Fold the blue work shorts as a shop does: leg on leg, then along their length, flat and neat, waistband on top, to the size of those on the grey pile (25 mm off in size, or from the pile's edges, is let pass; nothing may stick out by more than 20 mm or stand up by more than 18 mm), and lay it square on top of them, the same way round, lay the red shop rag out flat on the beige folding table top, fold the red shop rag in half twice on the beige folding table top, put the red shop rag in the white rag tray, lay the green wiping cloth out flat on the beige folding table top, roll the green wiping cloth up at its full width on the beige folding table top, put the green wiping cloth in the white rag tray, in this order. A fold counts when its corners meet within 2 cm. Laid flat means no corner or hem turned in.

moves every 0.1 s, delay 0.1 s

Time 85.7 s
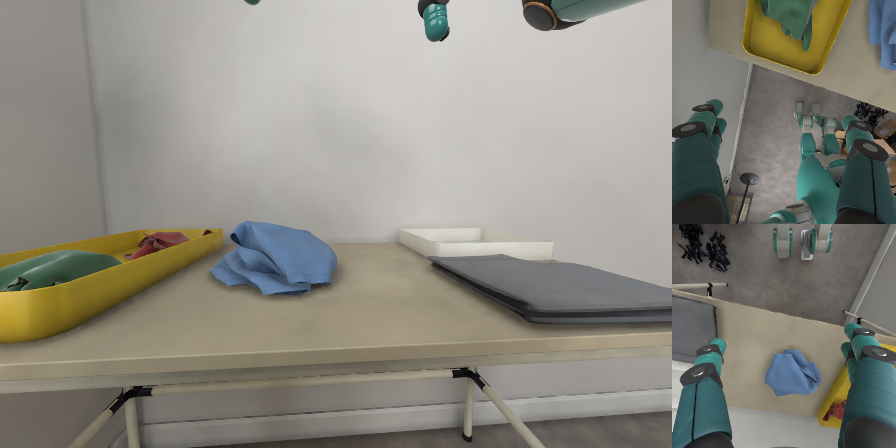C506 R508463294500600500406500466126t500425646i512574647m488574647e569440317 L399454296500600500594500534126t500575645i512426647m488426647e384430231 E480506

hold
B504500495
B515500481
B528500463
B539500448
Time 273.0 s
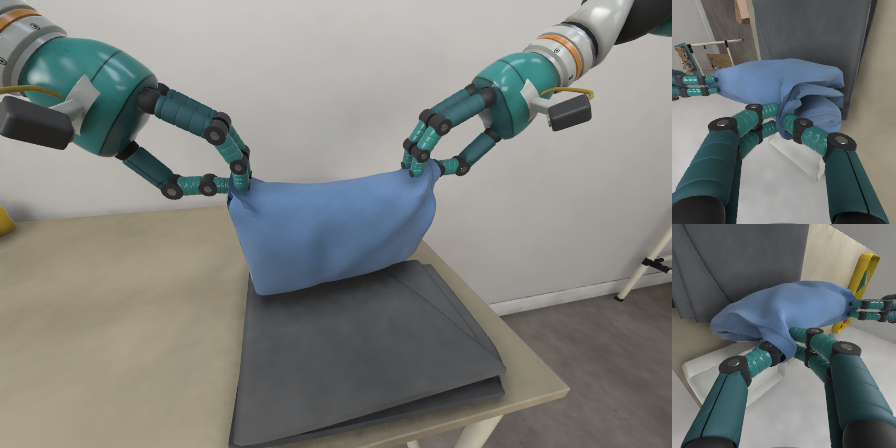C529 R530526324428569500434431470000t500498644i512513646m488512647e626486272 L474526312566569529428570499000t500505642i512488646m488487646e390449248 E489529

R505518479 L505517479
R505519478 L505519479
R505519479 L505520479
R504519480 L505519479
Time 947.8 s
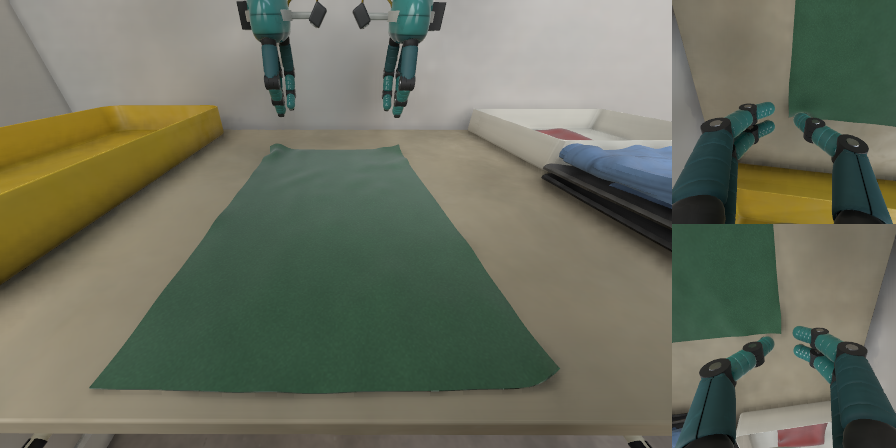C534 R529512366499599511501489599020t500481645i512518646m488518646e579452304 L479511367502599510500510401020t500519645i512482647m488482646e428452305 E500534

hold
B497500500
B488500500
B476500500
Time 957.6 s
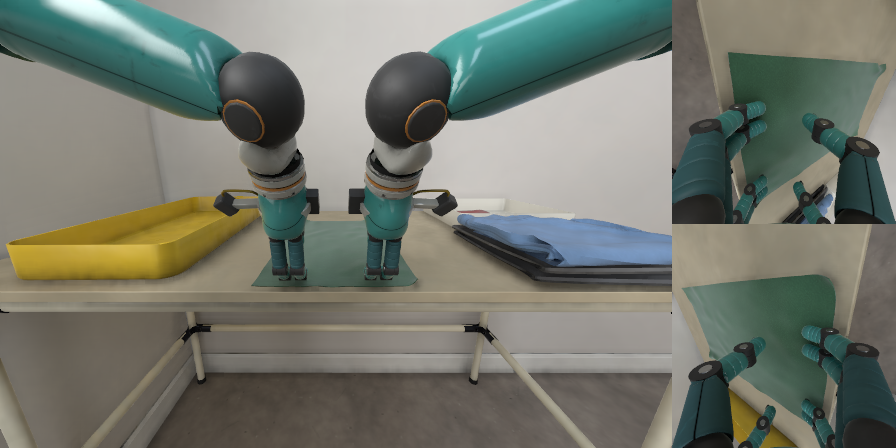C514 R518538340500581559499559419040t500471645i512528646m488528646e587464300 L487538340500581558500442581040t500529645i512472647m488472647e417464301 E500514

R504500500
R506500500
R507500500
R508500500
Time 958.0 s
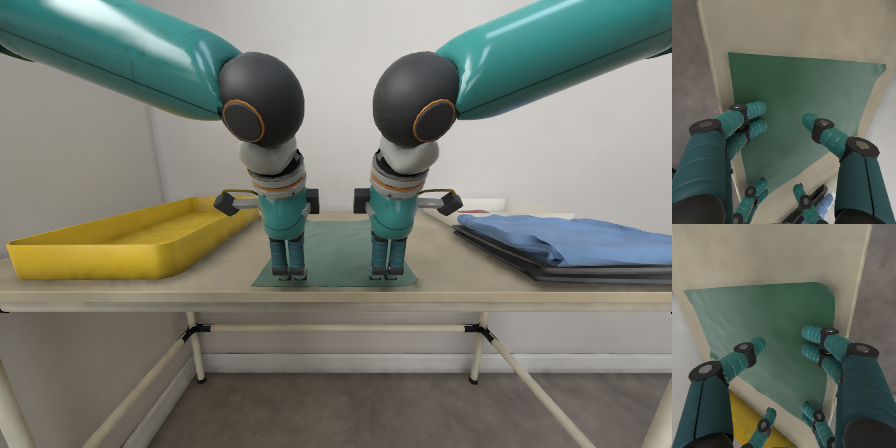C514 R520538340500581559499559419040t500471645i512528646m488528646e589464300 L487538340500581558500442581040t500529645i512472647m488472647e417464301 E500514

R509500500
R509500500
R509500500
R509500499
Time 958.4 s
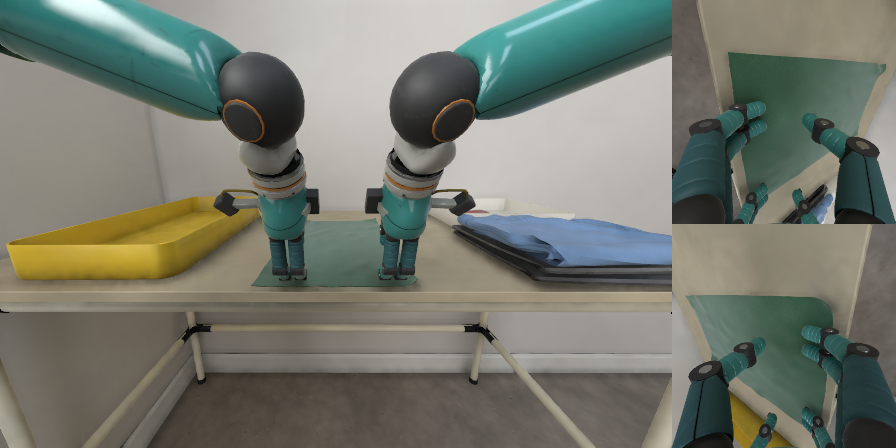C514 R524538340500581559499559419040t500471645i512528646m488528646e592463298 L487538340500581558500442581040t500529645i512472647m488472647e417464301 E500514

R508500498
R508501497
R508501497
R507501496
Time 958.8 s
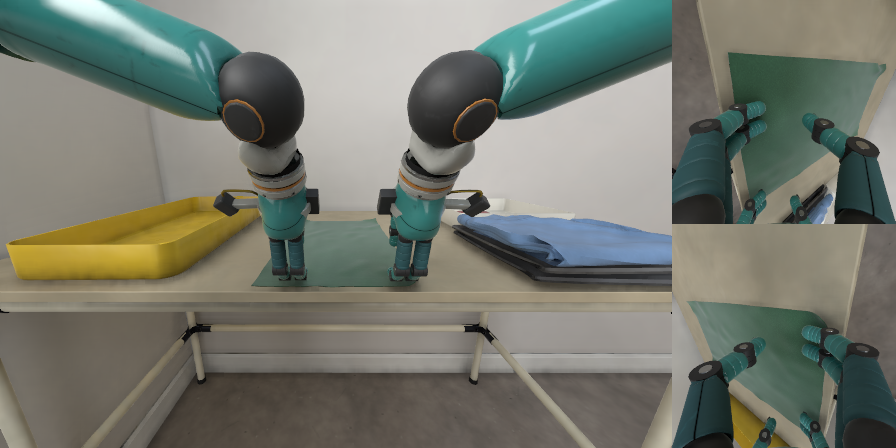C514 R528538339500581558499558419040t500471645i512528646m488528646e596463296 L487538340500581558500442581040t500529645i512472647m488472647e417464301 E500514

R506500495
R504501496
R503501496
hold
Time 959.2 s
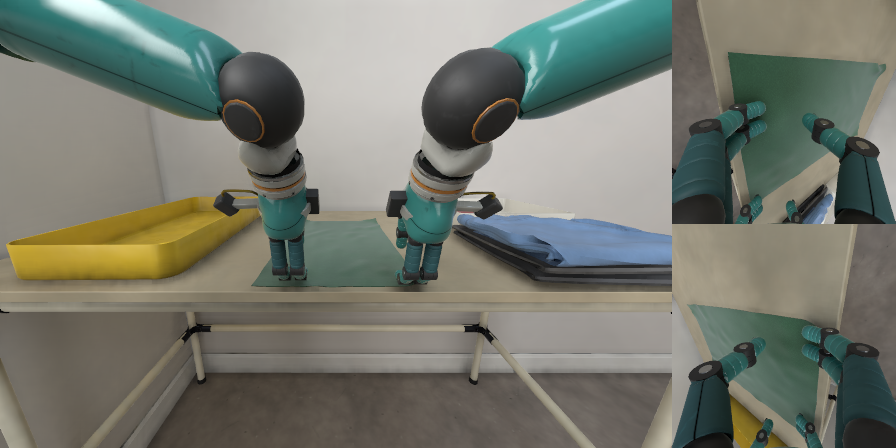C514 R530539337500581559499559419040t500471645i512528646m488528646e598463295 L487538340500581558500442581040t500529645i512472647m488472647e417464301 E500514

hold
hold
R500501500
hold
R500502499
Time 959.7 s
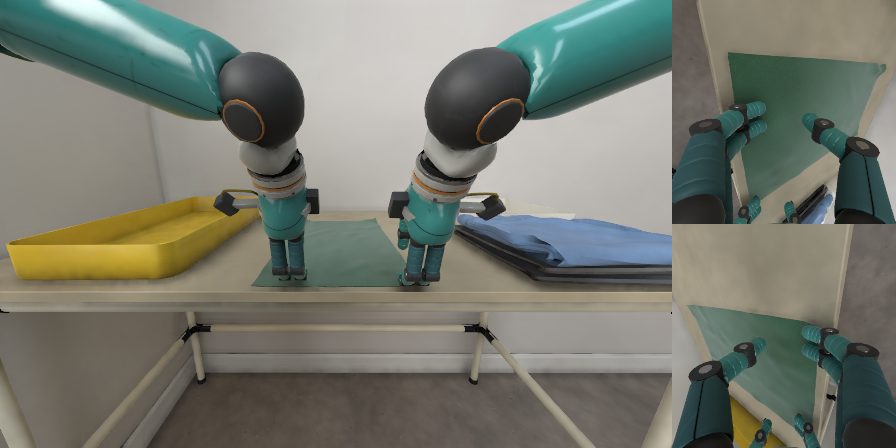C514 R530539337500581559499559419040t500471645i512528646m488528646e599463295 L487538340500581558500442581040t500529645i512472647m488472647e417464301 E500514

R500502499501500499500
R500502499
R500502500
R501502500
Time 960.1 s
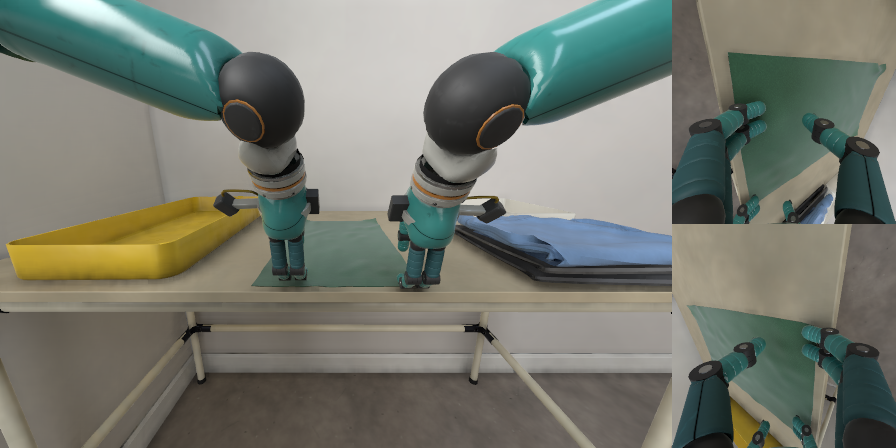C514 R530540336501581559500559419040t500471645i512528646m488528646e598464295 L487538340500581558500442581040t500529645i512472647m488472647e417464301 E500514

R501502500
R501502499
R500502499
R500502499
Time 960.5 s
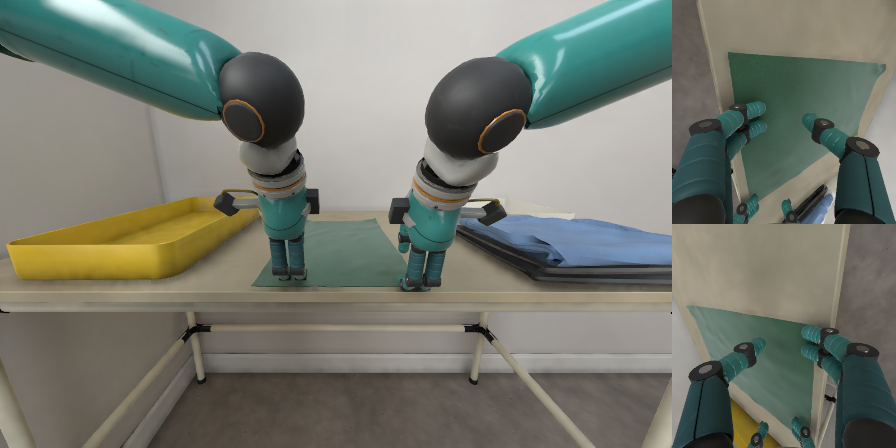C514 R531540336501581559500559419039t500471645i512527646m488527646e598464295 L487538340500581558500442581040t500529645i512472647m488472647e417464301 E500514

Ri500501501m500502501
R500500501i500502501
Rm500503501
Rm500503501
Ri500502501m500503501
hold
Rm500503501
R500500501i500502500
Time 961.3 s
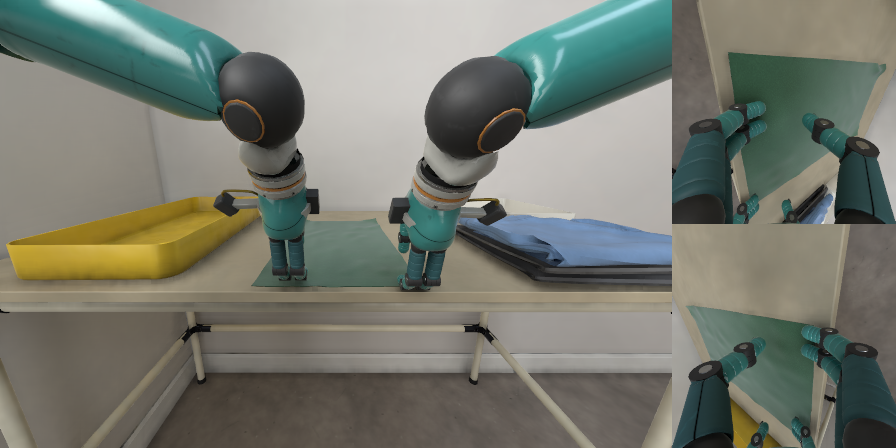C514 R531540336501581559500559419039t500471645i512527647m488527647e598464295 L487538340500581558500442581040t500529645i512472647m488472647e417464301 E500514

R500497501m500503500
R500494500i500502500m500503500
R500493500i500501500m500501500
R499494500i500499500m500499500
